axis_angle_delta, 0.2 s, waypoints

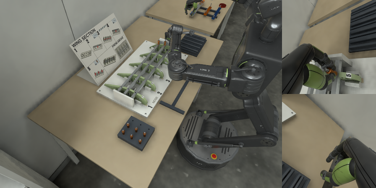R 474 -446 183, 0 1 -100, 100 -1 0, 11, tips 15 28 125, 15 65 126, 7 43 74, -10 40 66, -22 39 60. L 498 -147 94, 6 -5 -100, -43 90 -7, 2, tips 15 -37 124, 24 -54 125, 7 -54 125, -10 -43 56, -22 -42 51. Base. Camera 239 909 884, 26 -56 -78, -90 -43 0

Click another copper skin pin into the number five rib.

right position: 0.1 0.0 0.0; rotation: -0.57 0.81 -0.14 0.1; gripper: 1.1; thumb: 0.0 0.0 0.0; index: 0.0 0.0 0.0; middle: -0.1 0.1 0.0; ring: 0.0 0.0 0.0; little: 0.1 0.0 0.0
left position: 0.0 0.1 -1.3; rotation: 0.75 0.66 0.09 0.5; gripper: 0.0; thumb: 0.1 -2.2 -0.9; index: -0.4 1.3 -0.6; middle: -0.1 1.0 -0.5; ring: 0.0 0.0 0.0; little: 0.0 0.0 0.0
base: 0.0 0.0 0.0
